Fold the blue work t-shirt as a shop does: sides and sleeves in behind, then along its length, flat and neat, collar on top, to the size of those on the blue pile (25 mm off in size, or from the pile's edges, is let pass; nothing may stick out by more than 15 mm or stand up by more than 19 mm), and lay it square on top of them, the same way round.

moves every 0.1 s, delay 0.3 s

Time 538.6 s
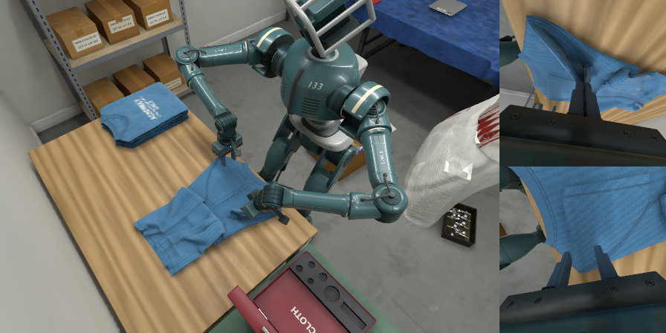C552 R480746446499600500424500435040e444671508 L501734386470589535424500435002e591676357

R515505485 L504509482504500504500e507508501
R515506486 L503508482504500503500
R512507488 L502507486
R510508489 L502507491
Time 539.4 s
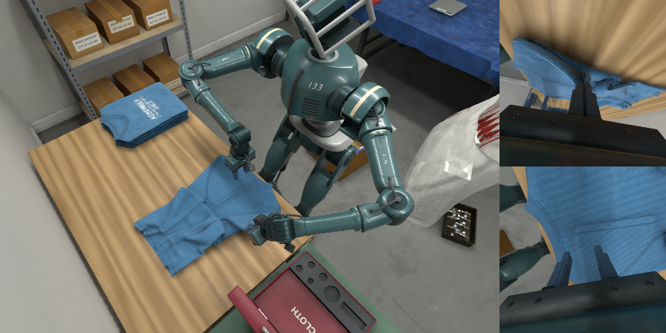C552 R492751433499600500424500435040e449674491 L503740372463582544424500435002e596680357

hold
hold
hold
R501506499
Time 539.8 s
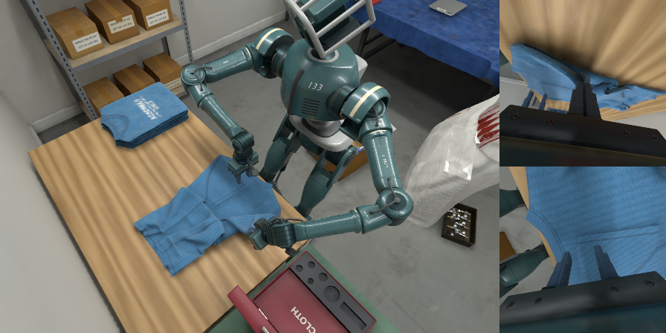C552 R495753431499600500424500435040e451676488 L504741370463582543424500435002e596681358

R503512498500501499500
R504516498
R503514498
R501509499
hold
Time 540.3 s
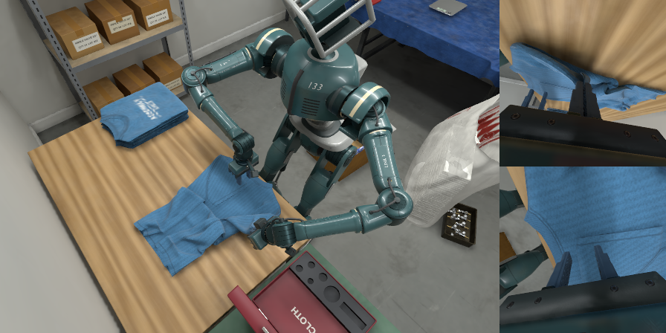C552 R495756431500600500424500435040e451678487 L504741370463582543424500435002e596681358

hold
hold
hold
R501502500
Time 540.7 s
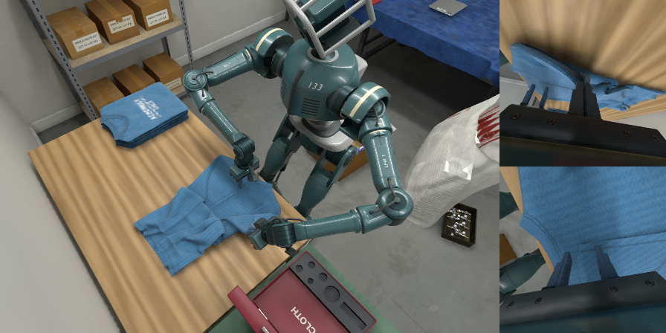C552 R496760430500600500424500436040e452680487 L504741370463582543424500435002e596681358

R501504500
R501506500
R500506500
hold
hold
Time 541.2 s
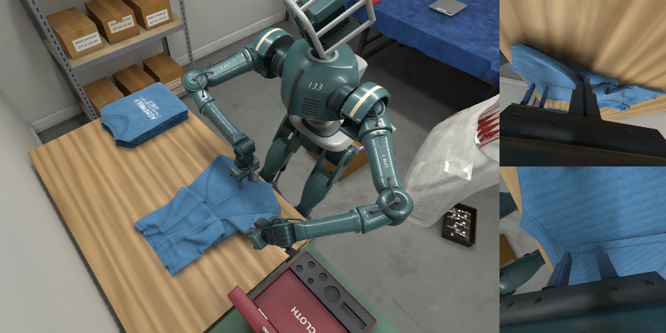C552 R496761430500600500424500436040e452681486 L504741370463582543424500435002e596681358

hold
hold
R500500500
hold
hold
hold
R500501500
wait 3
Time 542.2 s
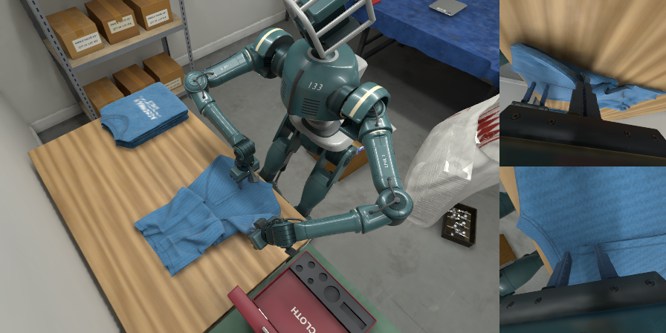C552 R496762430500600500424500436040e452682486 L504741370463582543424500435002e596681358

hold
hold
R500501500
hold
R500501500
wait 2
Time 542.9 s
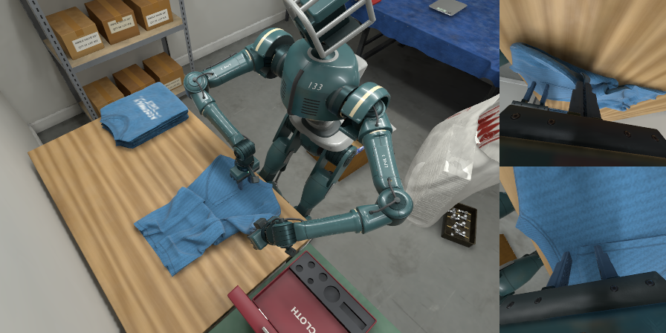C552 R496763430500600500424500436040e452682486 L504741370463582543424500435002e596681358

hold
hold
R500501500
hold
R500501500
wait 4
R501500500500500500497
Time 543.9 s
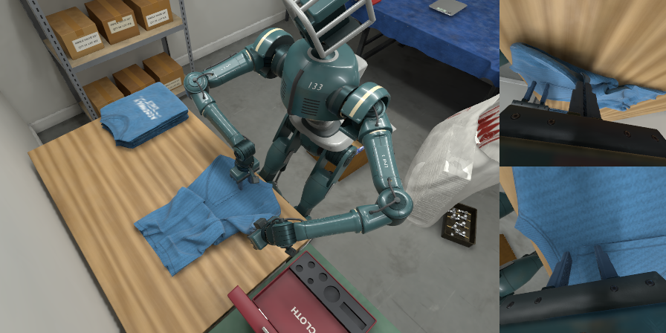C552 R496763430500600500424500436040e452682486 L504741370463582543424500435002e596681358

R501500501500500500494
R501500501
R501500502500500500497
R502500502
R502500501500500500497
R502500501
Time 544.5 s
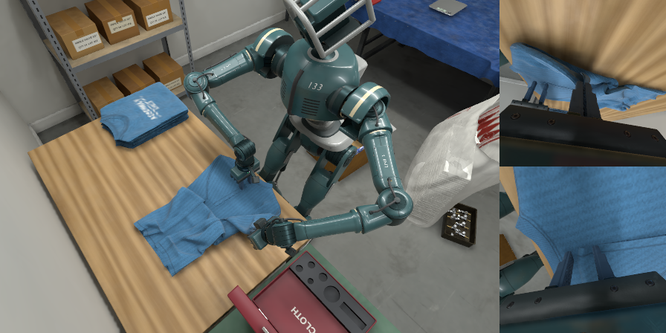C552 R496763430500600500424500436031e452682486 L504741370463582543424500435002e596681358

R502501501500500500497
R501501501
R501500501500500500497
R501500502
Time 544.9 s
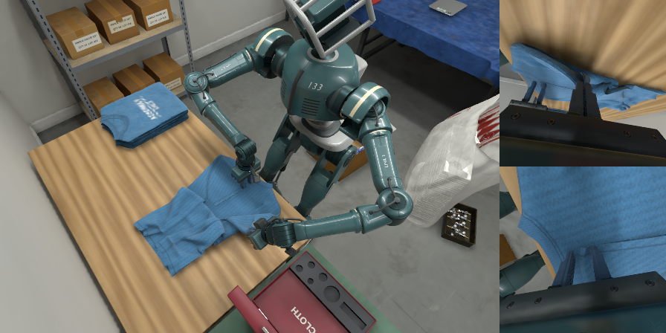C552 R497763431500600500424500435025e452682486 L504741370463582543424500435002e596681358

R501500502500500500497
R502500501
R502500501500500500497
hold
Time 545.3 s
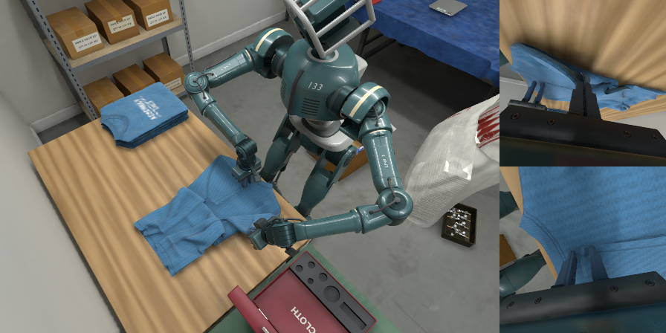C552 R498763431500600500424500436019e452682486 L504741370463582543424500435002e596681358

R501501501500500500497
R502500502
R502500502500500500486
R502500502
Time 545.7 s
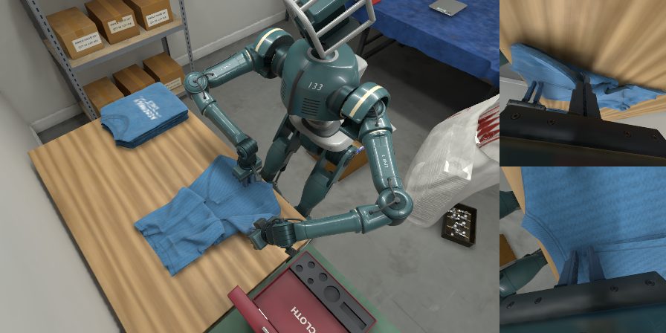C552 R498763432500600500424500436013e452682486 L504741370463582543424500435002e596681358

R503501503
hold
hold
hold
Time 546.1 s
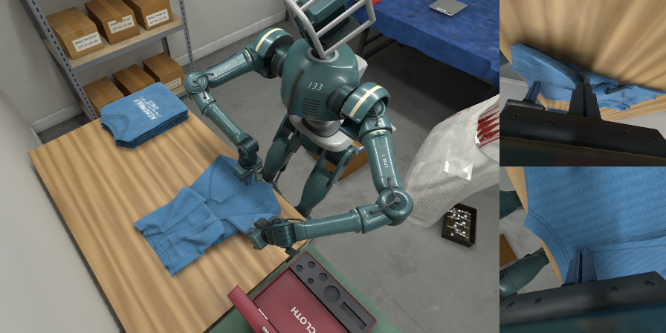C552 R499763433500600499424499436002e452682486 L504741370463582543424500435002e596681358

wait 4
R498492498
R495484495
R493481494501499500500
R494483495
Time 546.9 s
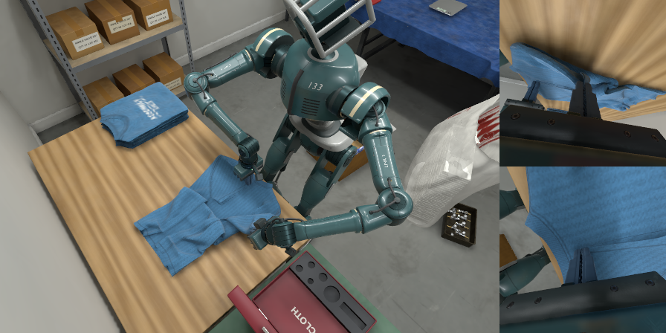C552 R499763433500600500424500436002e452683486 L504741370463582543424500435002e596681358

R496489497
hold
hold
hold
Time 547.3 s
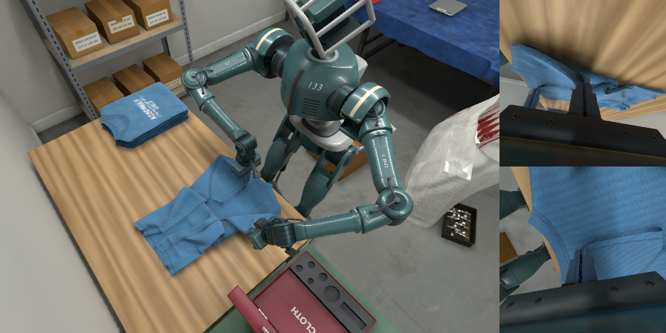C552 R497756431500600500424500435002e452679487 L504741370463582543424500435002e596681358

hold
hold
R500501499
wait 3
R499494497499502499500
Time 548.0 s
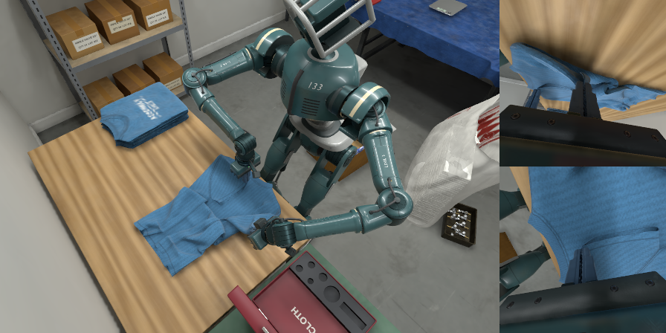C552 R497756430500600501424500435002e451678487 L504741370463582543424500435002e596681358

R497488495498504498500
R495486493498504498500
R495486493498504499500
R495486493498504499500
R495486492497504499500
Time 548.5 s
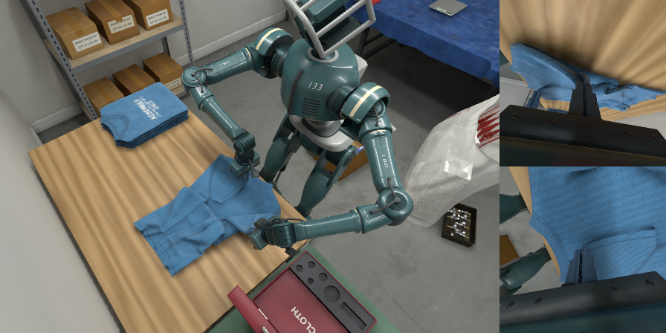C552 R496753429501600499422501437002e451677487 L504741370463582543424500435002e596681358

R494488488497505498500e499492501
R493490484497507497500
R491490481496507497500
R491492481496507498500
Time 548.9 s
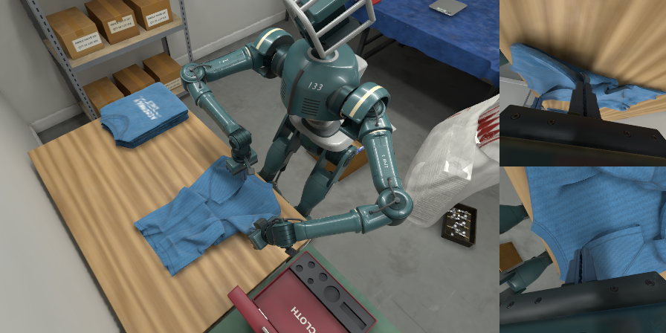C552 R494747426503600495419500442002e450675489 L504741370463582543424500435002e596681358

R493497480496507498500
R495504479496508498500
R495507479496508499500
R495508480497508499500
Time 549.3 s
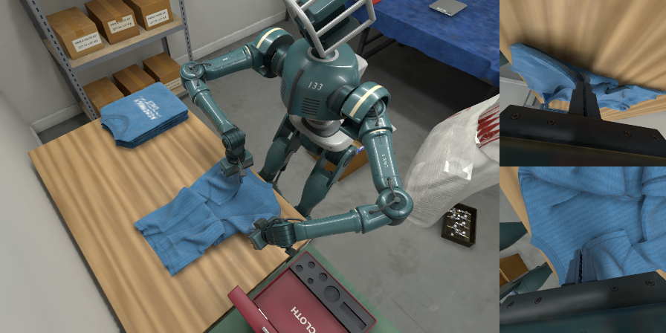C552 R490743419506599490413500451002e450673489 L504742370463582543424500435002e596681358

R497511482498507499500
R498514485499506500500
R498516487500505500500
R499515487500504500500
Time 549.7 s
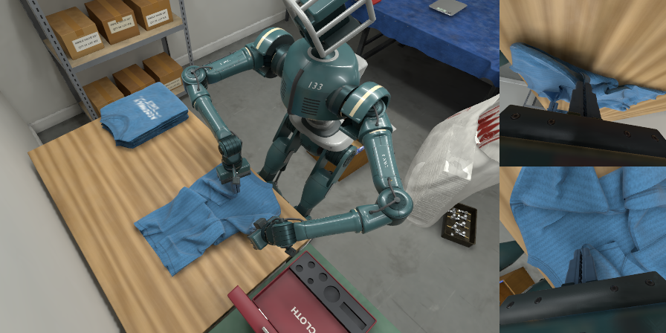C552 R488745410507599484408500461002e452676485 L504741370463582543424500435002e596681358

R499517489
R499517493
R500511496499501500500
R500504499
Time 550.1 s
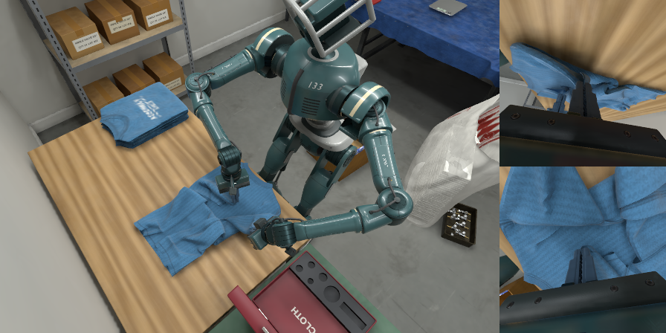C552 R487752404506598484405501468002e455680481 L504741370463582543424500435002e596681358

hold
hold
hold
hold
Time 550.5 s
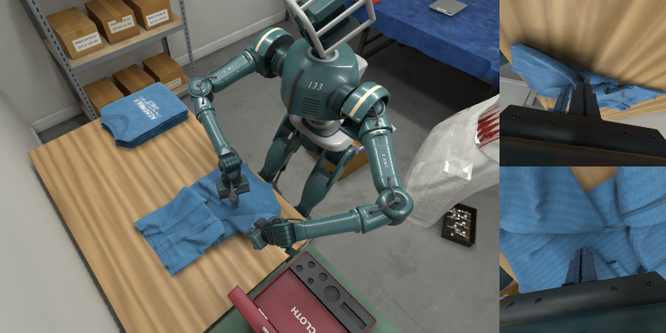C552 R487757402506598483405500469002e457683479 L504741370463582543424500435002e596681358

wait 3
R500507498503500501500
R500514496505500502500
R501514497
R501508499501500500512
hold
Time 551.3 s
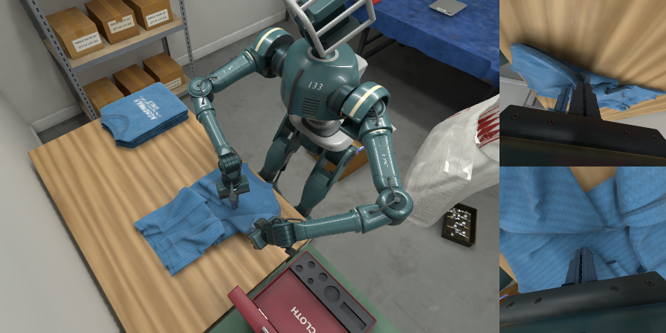C552 R487758401505599484405500469002e458683478 L504741370463582543424500435002e596681358

hold
R500500499
R500500499499500500510
hold
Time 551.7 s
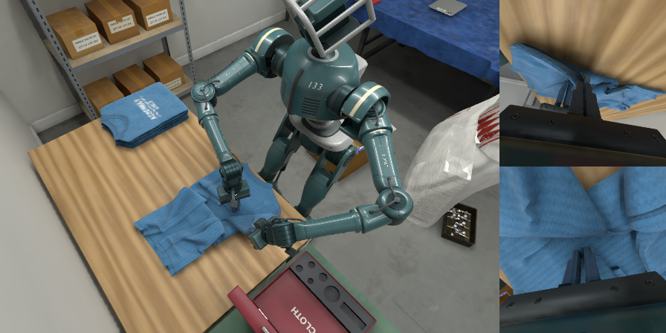C552 R487762401504599488405500469012e460685476 L504741370463582543424500435002e596681358

hold
hold
R500500501501500500506
R500499501
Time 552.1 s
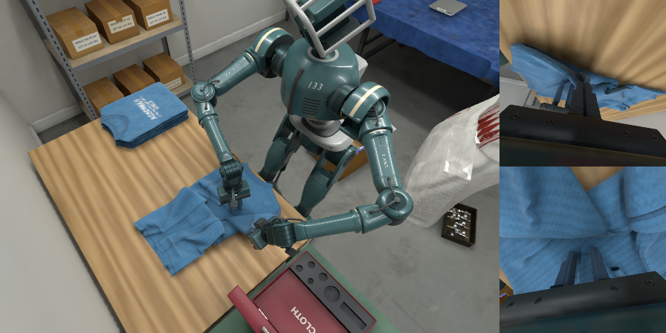C552 R487762400504599487405500469024e460685476 L504741370463582543424500435002e596681358

R500497500500500500504
R500492500
R500488501500500500506
R500485502500499500500
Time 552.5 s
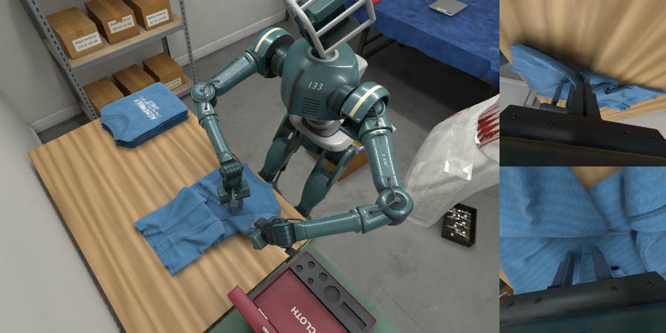C552 R487762401504599488405500469030e460685476 L504741370463582543424500435002e596681358

R499484503500498500500
R498484504500497501500
R498485504
R499491503500499500500
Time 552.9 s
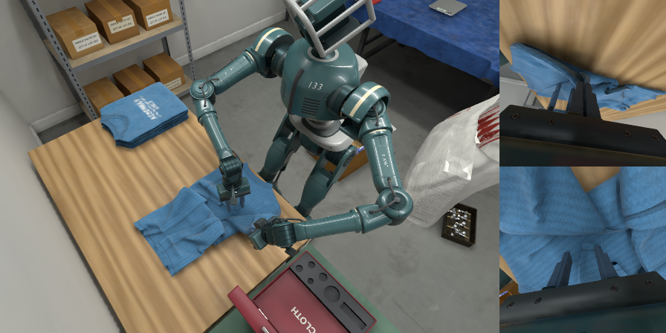C552 R487757401505599487405500468040e459683476 L504741370463582543424500435002e596681358

R500497501
R500500500
hold
R499499501500499500500 L500500501
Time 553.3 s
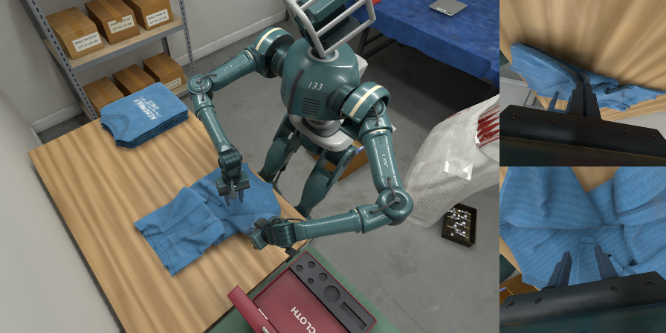C552 R486751403504599487406500466040e457679478 L504741370463582543424500435002e596681358

R493495509501497500500 L499497503
R486490517501495500500 L498493505499499500500
R482487521501494500500 L498491507498499499500
R482486522501494501500 L498491508
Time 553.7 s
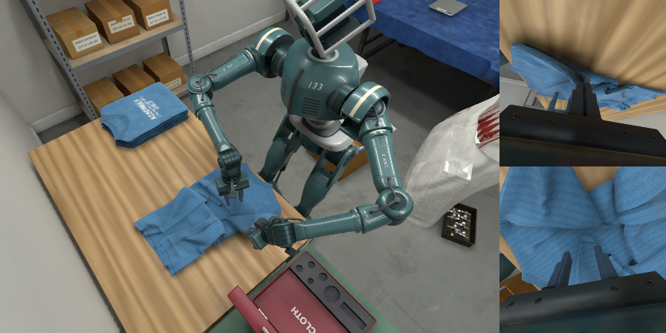C552 R486751403505599488407500464040e457679478 L504741370463582543424500435002e596681358

R483487522501494501500 L497492507499499499500
R483488522502494501500 L497492507498499498500
R481490523502494500500 L495490511497499497500
R479493524502494500500 L494489515497499497500
